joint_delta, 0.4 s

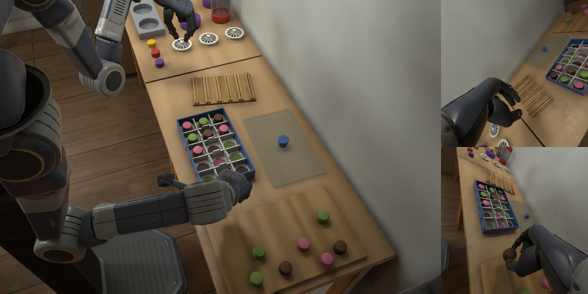R joints 1 -4 15 112 35 -89 -58, 379 -177 98, 2 2 -100, 66 75 3, 13, tips 15 26 124, 15 66 125, 6 44 71, -10 41 63, -21 39 57. L joints 19 19 22 117 27 -112 -45, 399 325 212, 0 0 -100, -94 33 0, 13, tips 15 -33 124, 24 -61 126, 6 -61 126, -10 -40 66, -22 -39 59. Torso joints 726. Base. Camera 249 -578 852, 18 59 -79, 96 -29 0

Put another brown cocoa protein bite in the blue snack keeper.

R389519371483395613697496t500503500i500497499m500500500r500500500l501500500 L500500500500500500500501t500500500i500501500m500500500r500500500l500500500 B500500500
